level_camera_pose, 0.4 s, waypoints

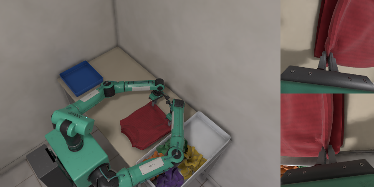R 217 1475 867, -16 98 -14, 75 21 63, 7. L 103 1475 1042, -16 98 -13, -75 -21 -63, 8. Base. Camera 1543, 0 79 61, 100 0 0
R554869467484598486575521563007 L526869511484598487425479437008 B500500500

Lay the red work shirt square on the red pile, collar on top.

R554869467481597483574526562004 L526869511480597484426474438004
